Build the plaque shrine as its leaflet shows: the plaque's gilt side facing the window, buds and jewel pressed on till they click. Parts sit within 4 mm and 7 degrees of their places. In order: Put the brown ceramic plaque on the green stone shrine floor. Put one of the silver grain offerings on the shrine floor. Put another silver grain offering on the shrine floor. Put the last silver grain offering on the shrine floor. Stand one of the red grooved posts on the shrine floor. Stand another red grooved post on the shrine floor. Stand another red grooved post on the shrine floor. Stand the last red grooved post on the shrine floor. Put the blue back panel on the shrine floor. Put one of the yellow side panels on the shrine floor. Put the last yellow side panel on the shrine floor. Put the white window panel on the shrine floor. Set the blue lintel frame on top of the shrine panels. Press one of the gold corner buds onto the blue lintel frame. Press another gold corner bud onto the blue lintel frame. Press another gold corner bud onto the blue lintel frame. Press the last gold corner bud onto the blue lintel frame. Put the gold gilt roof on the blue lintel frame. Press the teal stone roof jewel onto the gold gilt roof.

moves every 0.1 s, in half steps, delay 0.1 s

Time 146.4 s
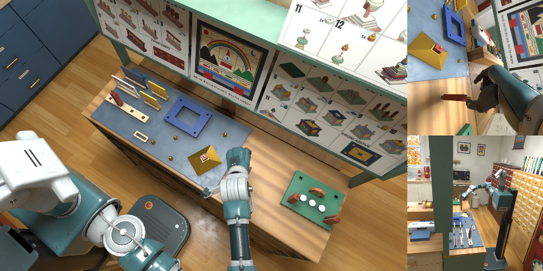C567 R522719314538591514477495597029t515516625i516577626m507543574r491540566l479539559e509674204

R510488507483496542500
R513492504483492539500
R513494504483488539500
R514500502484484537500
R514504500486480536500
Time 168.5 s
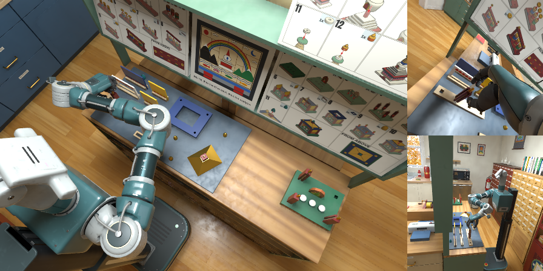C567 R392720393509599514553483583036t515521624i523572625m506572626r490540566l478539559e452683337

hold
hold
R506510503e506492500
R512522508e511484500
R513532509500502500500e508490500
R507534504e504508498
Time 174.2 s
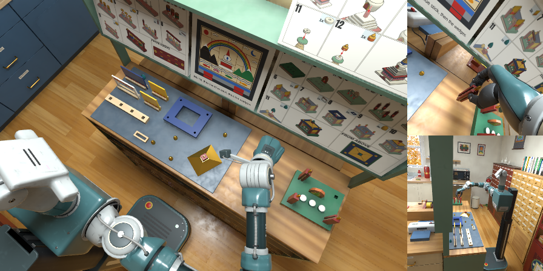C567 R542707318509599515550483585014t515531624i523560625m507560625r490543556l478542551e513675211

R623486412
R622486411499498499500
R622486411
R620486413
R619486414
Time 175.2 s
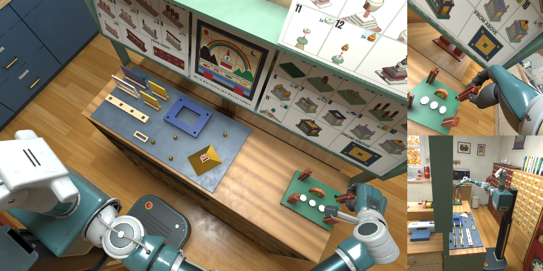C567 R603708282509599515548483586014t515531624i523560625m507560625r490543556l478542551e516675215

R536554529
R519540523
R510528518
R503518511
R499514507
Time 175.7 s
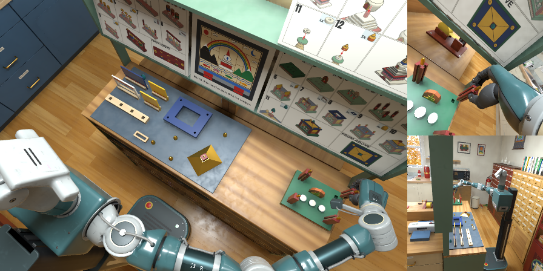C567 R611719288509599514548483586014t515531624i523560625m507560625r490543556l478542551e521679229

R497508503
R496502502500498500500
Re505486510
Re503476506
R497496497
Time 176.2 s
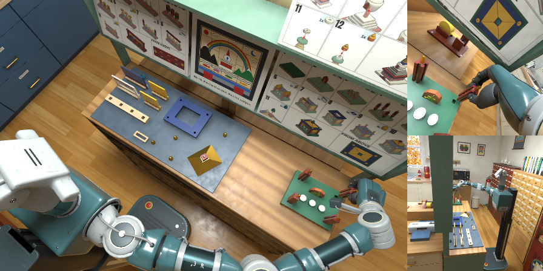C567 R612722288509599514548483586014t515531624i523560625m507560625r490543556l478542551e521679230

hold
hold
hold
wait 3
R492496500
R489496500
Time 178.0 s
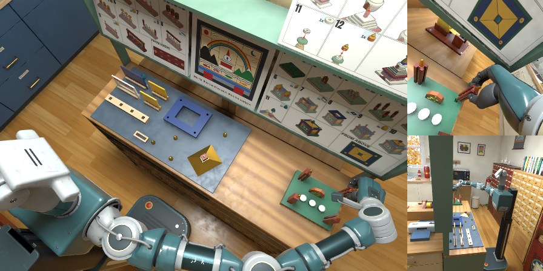C567 R611722289503600509553490584014t515531624i523560625m507560625r490543556l478542551e522676233

R496508499
R494508500
R494506500
hold
hold
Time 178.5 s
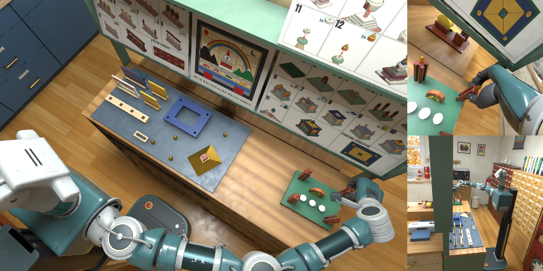C567 R611724289503600509553491584014t515531624i523560625m507560625r490543556l478542551e522677233

hold
R494498500
R497502500501500501500
R499504499
R497504500
R496502499
R494502497
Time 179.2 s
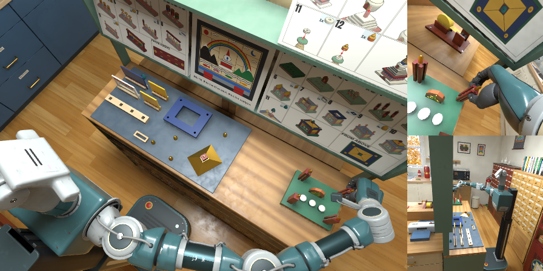C567 R611726289502600510553491584014t515531624i523560625m507560625r490543556l478542551e522677235

R494504497
R494506500
R494506500
R494504500
R496504499
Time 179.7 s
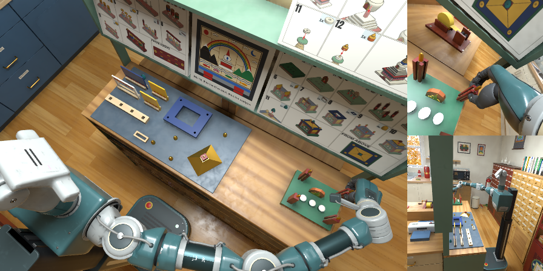C567 R611727289502600509553491584014t516531624i523560625m507560625r490543556l478542551e522678234

R496506499
R494508500
R494506500
R494506500
R494506500
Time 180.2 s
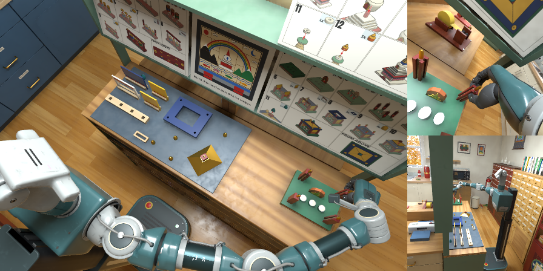C567 R611730289502600510553491584014t516531624i523560625m507560625r490543556l478542551e522679235

R494498500
hold
R497498500
hold
hold
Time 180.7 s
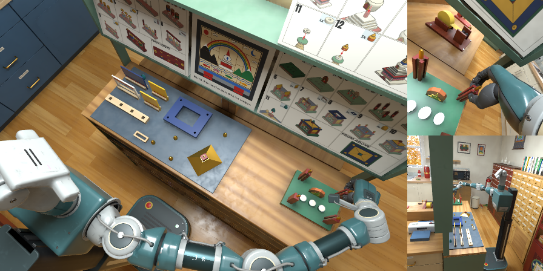C567 R611730289502600510553491584014t516531624i523560625m507560625r490543556l478542551e522679235

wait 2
R496502499
R496506499
R496508499499502501500
hold
R497498500500500500500
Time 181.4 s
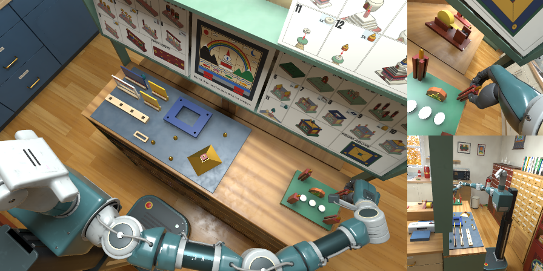C567 R611730289502600509554491584014t516531624i523560625m507560625r490543556l478542551e523679235

hold
hold
hold
hold
hold
R494500500t501511497i500495498m499495498
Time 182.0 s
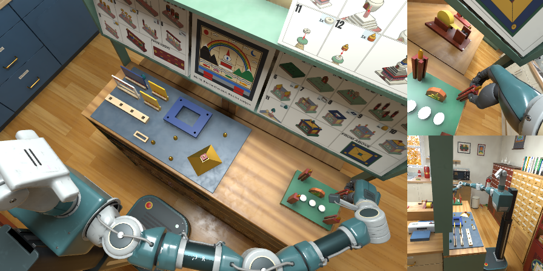C567 R611730289502600510553491584014t516531624i523560625m507560625r490543556l478542551e523679235

Rt500501500i500499500m500499500
Rt500499500i500501500m500501500
Rt500499500i499502500m500502500
Rt500499500i500502500m500502500
R494498500t500498500i500503500m500503500
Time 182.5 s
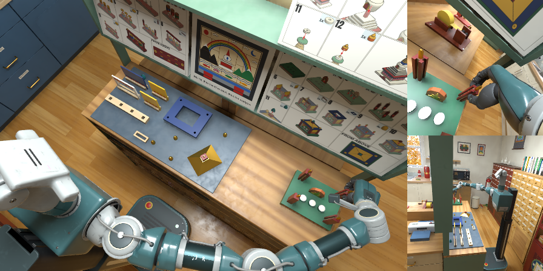C567 R611730289502600510553491584018t516528624i523562626m507562625r490543556l478542551e523679235

Rt500492500i500509500m500509500r500498502l500499501
Rr500498506l501498505
Rt500496500r500500505l500499504
Rr500500503l501498504
Rr500500502l501498503
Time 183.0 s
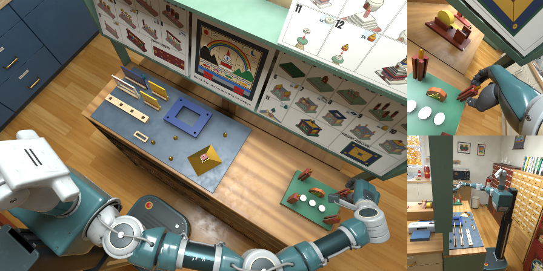C567 R611730289502600510553491584034t515522624i523571626m507571625r490541561l478540555e522679235

Rr500500502l501499503
R494490500r500500502
R494476500r500500502
R493464496r500500502l500500502
R490458490r500500502
R483452486
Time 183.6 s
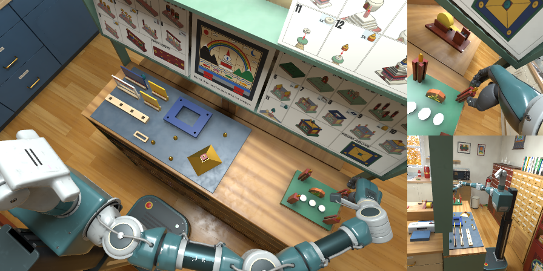C567 R611726289502600510553491584034t516522624i523571626m507571625r490541564l479539558e522678234

R470444485r500499501
R450444492
R420456513
R389476536500498503500
R369492555
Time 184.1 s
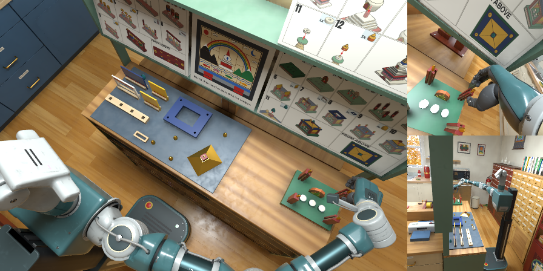C567 R602714287503600509554491584034t516522624i523571626m507571625r490540566l479539560e518675221

R361504564500500506500
R357506568
R357506568500498506500
R356506566
R358508567500498506500
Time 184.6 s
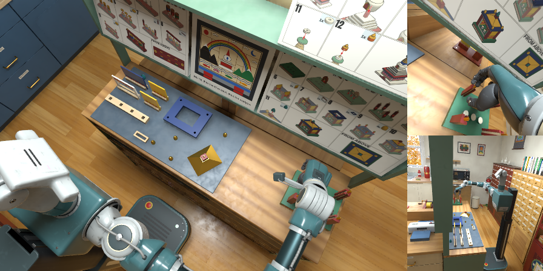C567 R567714303500600509554492584034t516522624i523571626m507571625r490540566l479539560e511675208

R359508568500500506500
R359508571500500506500
R361506572500500506500
R362506574500498506500
R365506577500498506500
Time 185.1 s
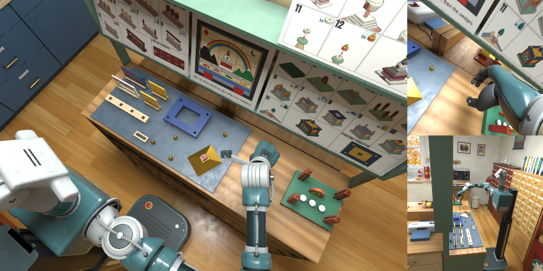C567 R531716320497599509554494584034t516522624i523571626m507571625r490540566l479539560e514675212

R365508579500500506500
R368506582500500506500
R370506586502500504500
R371506588502500504500e523472645
R373508589500500506500e508462655
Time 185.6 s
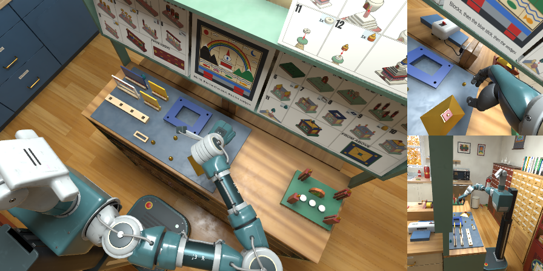C567 R497718341493599510554496584034t516522624i523571626m507571625r490540566l479539560e523680241

R377504590e493478660
R377508593500500506500e474504662
R380506599e459504658
R382506600502500504500e444506650
R383506601502500504500e431512638
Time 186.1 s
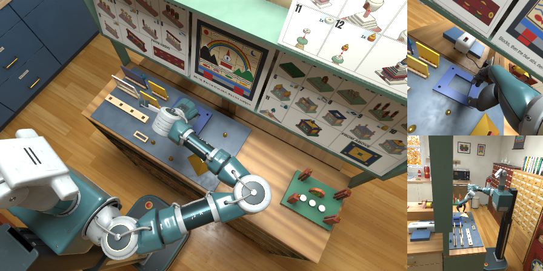C567 R465720365489599510554497584034t516522624i523571626m507571625r490540566l479539560e519675283

R385506603502498504500e418512629
R385506603502498504500e409508618
R387506603e399508608
R389506604500500503500e394504595
R392506601502500504500
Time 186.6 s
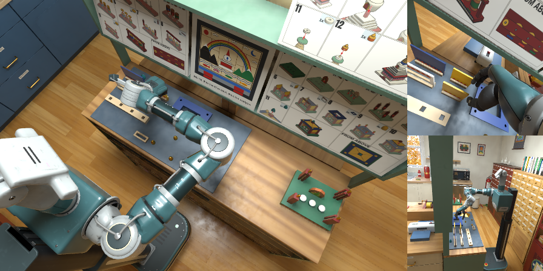C567 R436722392485598510553499585034t516522624i523571626m507571625r490540566l479539560e496677316

R397506595
R411506586
R429508579503500503500e401502544
R450510568
R473510555
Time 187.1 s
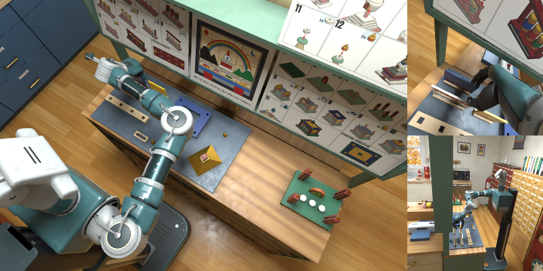C567 R411724415483598510554501584034t516522624i523571626m507571625r490540566l479539560e468678333

R491512541
R504508528
R506508517
R506508508
R504508501
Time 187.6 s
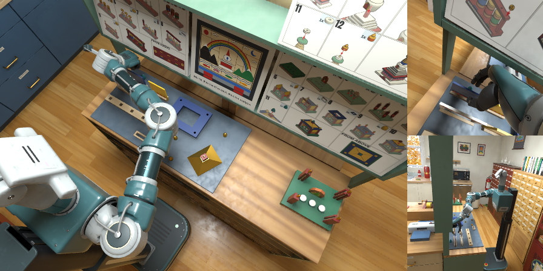C567 R407727426483598510553500585034t516522624i523571626m507571625r490540566l479539560e457680336

hold
hold
hold
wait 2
R503500497
R506500497
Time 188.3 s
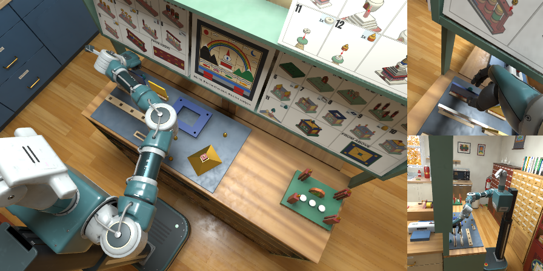C567 R408728426483598511553500585034t516522624i523571626m507571625r490540566l479539560e457680336

hold
hold
hold
R501512496t499501500i500499500m500499500
R504524496t500506499i500497499m500497499r500500499l500500499
R504528496t500502500i501497500m500497500r500501500l500501500
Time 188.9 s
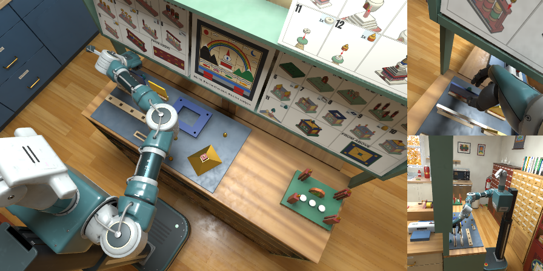C567 R408729426483598511553500585034t515522624i523571626m507571625r490540566l479539560e458681336

R500522497t500504499m500498499r500501500
R500516497t500510498i500495499m500495499r500500498l501501498
R500510497t500501500i500499500m500499500r500499500l501500500
Rt500506499i499496499m500496499r500500499l500500499
Rt500495502i500502501m500501501r500500502l500499501
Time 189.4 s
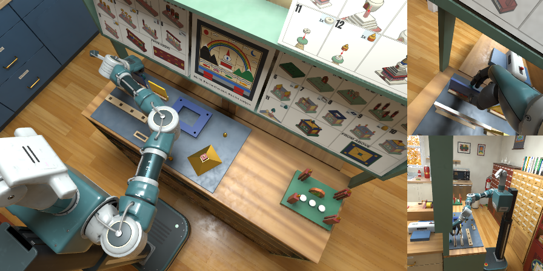C567 R409734426483598511553500585019t515531623i524566625m507566624r490540565l479540558e459684335

R499500499t500496501m500501501r500500501
hold
Rt500498500
hold
Rt500503500i500496500m500497500
R497498497t500505500i500494500m500494500
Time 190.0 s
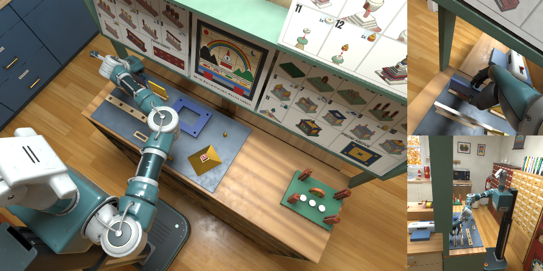C567 R409735426483598511553500585026t515526624i524567626m507567625r490540566l479539559e458684335

R496498496t500505500i500494500
Rt500505500i500494500m500494500
Rt500504500i500494500m500494500
R499500499t500504500i500494500m500494500
Rt500504500i500494500m500494500
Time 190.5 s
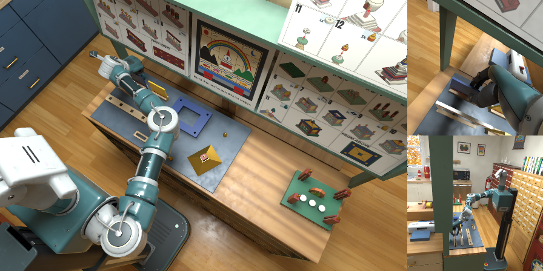C567 R408735426483598511553500585011t515533624i524559626m507559626r490540566l479539559e458684335

Rt500504500i500494500m500494500
Rt500504500i500495500m500495500
Rt500501499i500497499m500498499
Rt500506498i499497498m499498498r500500499
Rt501511496i498495497m499496497r500500497l501500497
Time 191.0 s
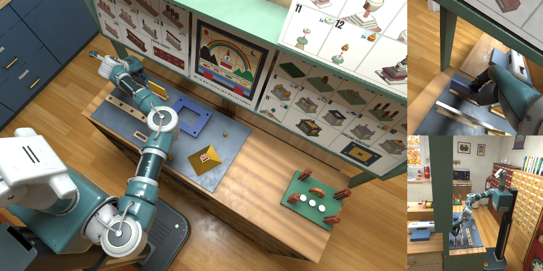C567 R408735426483598511553500585002t515535625i524553626m507553626r490540566l479539559e458684335

Rt501512496i499497498
Ri499498498r500500497
Rr500500497l501501497
R500496497t501510497i499498498
R500484497i500498498r500500497
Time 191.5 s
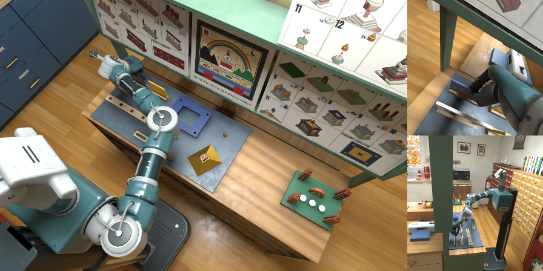C567 R408735426483598511554500584001t515536624i523551626m506552625r490540562l479539555e458684336

R498470496i500498498r500500497l500500498
R497462492503500497500e506474500
R495458487506500497500
R491452478512500493500t501511497i499498498r500501498l500501498
R489444465517500488500
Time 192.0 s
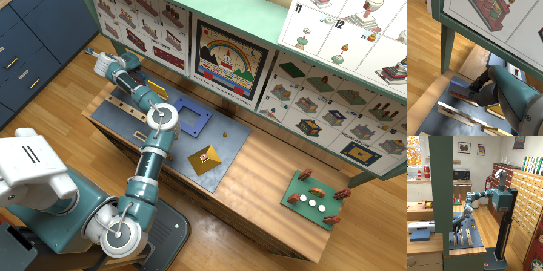C567 R408727425484598514554497584001t515535624i523550626m506552625r490540559l479540553e459680336

R495432446524500484500
R508424430526500481500
R534422411526500481500r499501499l500501499e570448472
R562430399519500485500e593448456
R591446397507500496500e613462438
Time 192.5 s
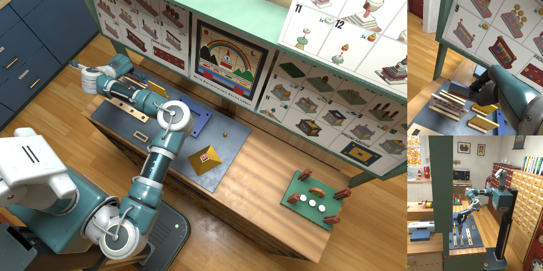C567 R411708409499594535551471581001t514536624i523550626m506552625r490541557l479541551e470670332

R609462402492500506500r500502499e618480424
R619476408481500512500e622496408
R622484411476500514500e613500397
R623488412475500515500e604504386
R623488412475500515500e595506375
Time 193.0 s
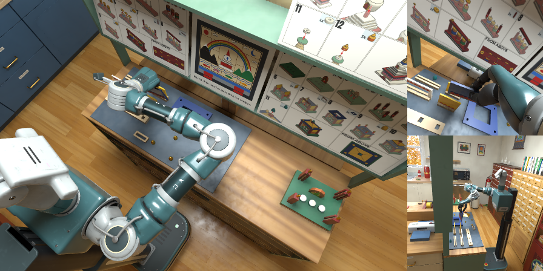C567 R440701384492596526553482583001t514536624i523550626m506552625r490543556l478542550e500665312

R625490414478502515500e583510367
R625490417483502512500
R623490418489500506500
R622490417494500503500
R623490418e526514352
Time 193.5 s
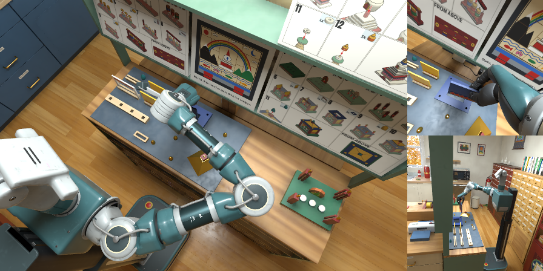C567 R473699362483598512554499584001t514536624i523550626m506552625r490543556l478542550e520668278

R625490419e513512351
R625490422e501512358
R626490424e490514373
R626490426500502497500e483512386
R628490428e478508403
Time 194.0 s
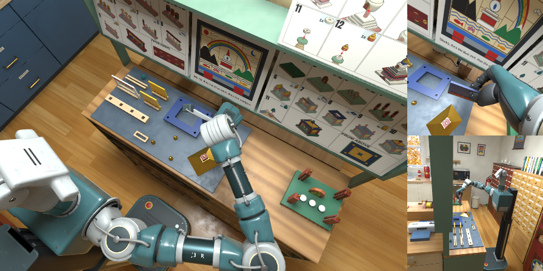C567 R506696342482598512555500584001t514536624i523550626m506552625r490543556l478542550e524671242

R628490428500502500500
R629488429500502500500
R631490431
R631490433
R631490433
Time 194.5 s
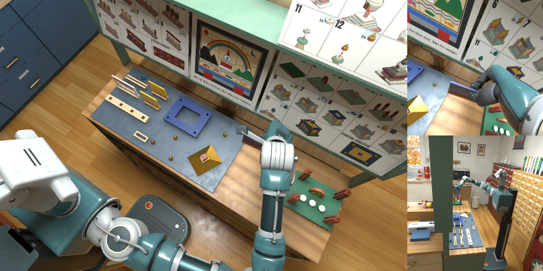C567 R541694324482598512556500583001t514536624i523550626m506552625r490543556l478542550e519673222

R631488433501502499500
R628492434
R625494436
R614498442
R599500450
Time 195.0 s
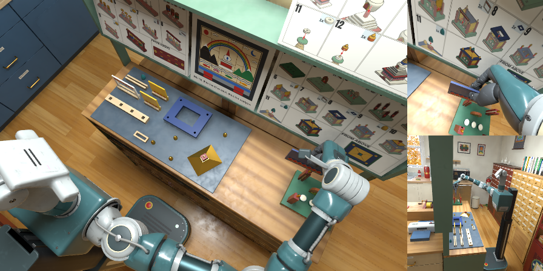C567 R575692307482598513556500583001t514536624i523550626m506552625r490543556l478542550e519673223

R579504459t502511496i500499499m500497499
R563508468
R543512477e507486531
R529514483
R517512488500502497500
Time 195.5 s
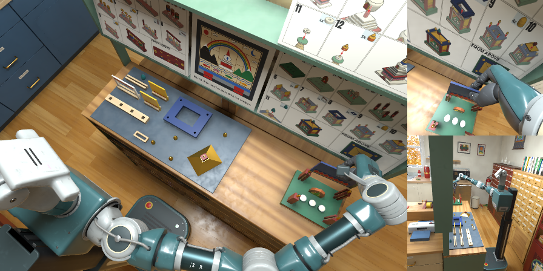C567 R594695299482598512556500583001t514536624i523550626m506553626r490543556l478542550e522672233

R510518493
R504516496
R499512499
hold
R494500500
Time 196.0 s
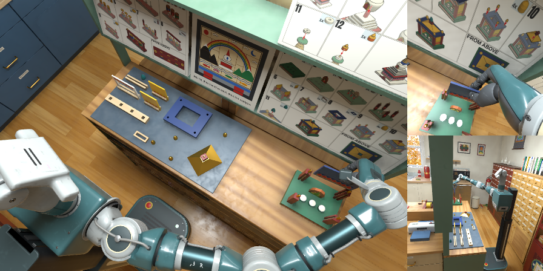C567 R596699297483598512557500582001t514536624i523550626m506553626r490543556l478542550e522672234

hold
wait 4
R493498502
R490498502t503511497m499496498
hold
hold
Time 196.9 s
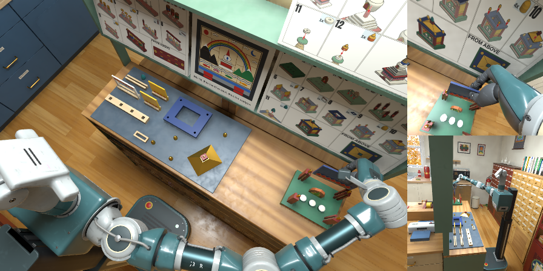C567 R596699298483598512557499582001t514536624i523550626m506553626r490543556l478542550e522672233

hold
R496498502500504497500
R494500503500510497500
R494500503501512496500
R494502503501512496500
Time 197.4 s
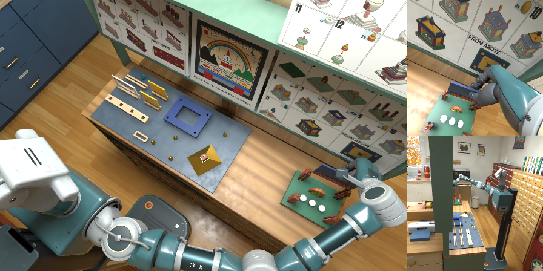C567 R596699298484598513559499580001t515536624i523550626m506553625r490543556l478542550e522673231

R496506502500508497500
R494514500
R496518499
R496520499
R497516500
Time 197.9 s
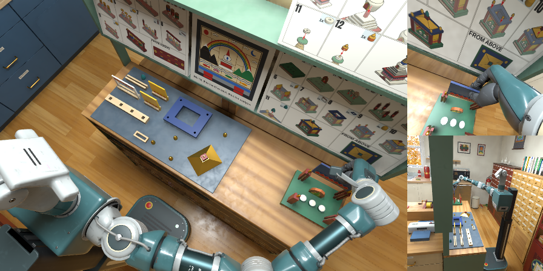C567 R595702298487598514564498577001t515536624i523550626m506553625r490543556l478542550e521674228

R496512502
hold
R496500499
hold
hold
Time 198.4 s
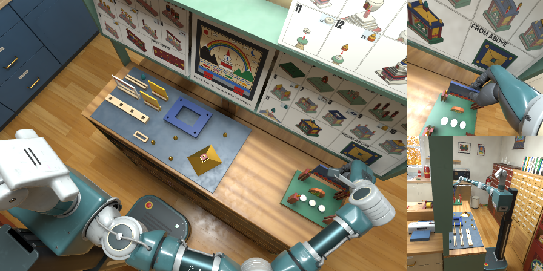C567 R596705299487598514564498577001t515536624i523550626m506553625r490543556l478542550e521675228

hold
R499500499500498500500
R501502499501494501500
R499504499
R497504500
R496504499
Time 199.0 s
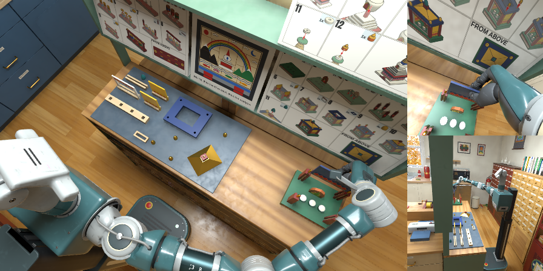C567 R596706298486598514562498579001t515536624i523550626m506553625r490543556l478542550e521675229

R496504499
hold
hold
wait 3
R496516499
R496536499
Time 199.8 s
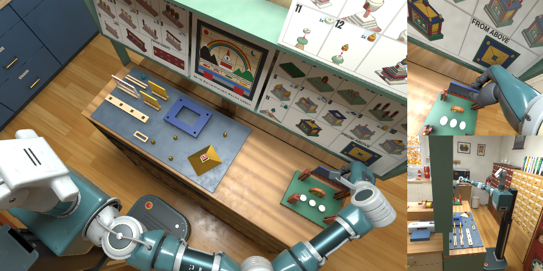C567 R596707298486598514562498579001t515536624i523550626m506553625r490543556l478542550e521675229

R497550500
R497552500
R496554499
R496552499
R496546499
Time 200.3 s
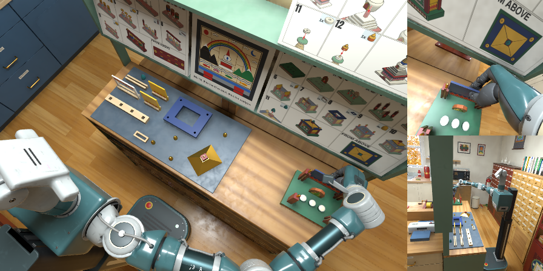C567 R596720298486598514562498579001t515536624i523550626m506553625r490543556l478542550e520678227

R496538502
R496528502
R496520499
R496510499
R496506499
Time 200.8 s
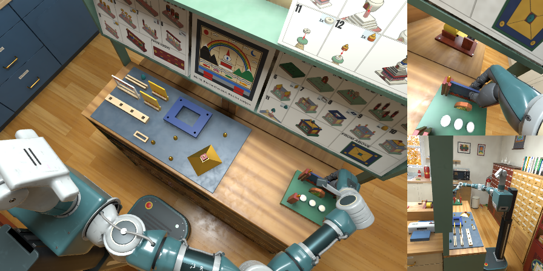C567 R596729298486598514562498579001t515536624i523550626m506553625r490543556l478542550e520681227

hold
R497502500
hold
hold
R497498500
